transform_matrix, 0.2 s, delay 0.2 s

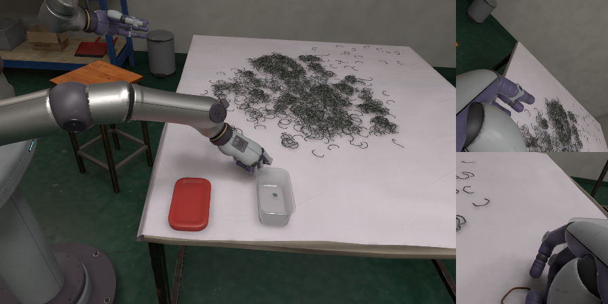R 780 -52 12, 22 32 -92, 82 -57 -1, 0, tips 17 35 113, 24 66 114, 5 36 98, -11 31 88. L 478 317 294, 99 0 -17, 6 -94 34, 106, tips 17 12 136, 28 -115 137, 6 -116 138, -18 -116 134. Camera 592 -748 635, 13 77 -63, 99 -13 5
right matrix: 0.527 0.822 0.216 0.780 0.757 -0.570 0.321 -0.052 0.387 -0.006 -0.922 0.012; gripper: 0.000; thumb: 0.017 0.035 0.113; index: 0.024 0.066 0.114; middle: 0.005 0.036 0.098; ring: -0.011 0.031 0.088
left matrix: 0.157 0.058 0.986 0.478 0.342 -0.940 0.001 0.317 0.927 0.337 -0.167 0.294; gripper: 0.106; thumb: 0.017 0.012 0.136; index: 0.028 -0.115 0.137; middle: 0.006 -0.116 0.138; ring: -0.018 -0.116 0.134

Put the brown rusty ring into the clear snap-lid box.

right matrix: 0.540 0.828 0.151 0.795 0.769 -0.558 0.312 -0.039 0.343 -0.052 -0.938 -0.008; index: 0.024 0.067 0.114; ring: -0.011 0.030 0.087
left matrix: 0.157 0.057 0.986 0.478 0.341 -0.940 0.000 0.317 0.927 0.337 -0.167 0.294
